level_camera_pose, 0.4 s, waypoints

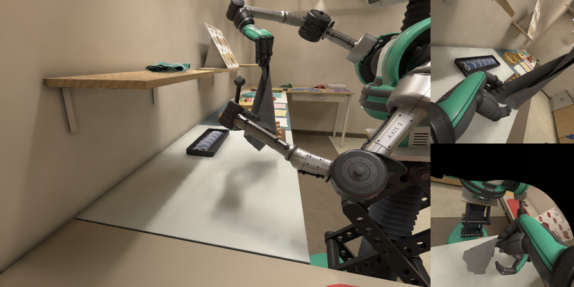R 180 5 902, 18 98 5, 60 -7 -80, 0, tips 13 41 124, 20 49 125, 5 49 126, -12 47 122, -28 49 109. L 135 194 834, 78 29 55, 60 -10 -79, 38, tips 15 -20 124, 21 -73 125, 4 -73 125, -13 -74 121, -27 -77 109. Base. Camera 406, 0 33 94, 100 0 0
R545501476518598505560493420000t500500500i500500500m500500500r500500500l500500500 L534549459578529555560490421038t500500500i500500500m500500500r500500500l500500500 B500500500

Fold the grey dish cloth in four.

R545501476518598505560493420001t504520491i499487494m500493496
